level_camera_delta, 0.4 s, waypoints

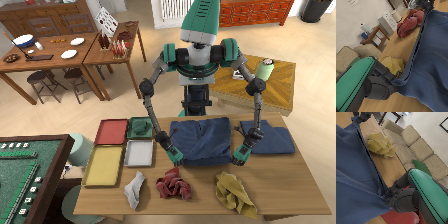R -17 1021 387, 11 99 -11, 68 -16 -72, 0, tips 14 37 125, 21 51 126, 6 52 127, -13 47 122, -28 49 110. L 317 1020 378, -12 99 -11, 68 16 71, 0, tips 15 -39 125, 21 -53 126, 4 -50 126, -12 -47 122, -27 -49 110. Base. Camera 1108, -7 79 61, 100 9 0

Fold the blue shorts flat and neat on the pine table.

R500510492499504499501t506539480i498478489m499486493r500500500 L502510495499497500500t504463480i498522490m501512493r500500500l500500500
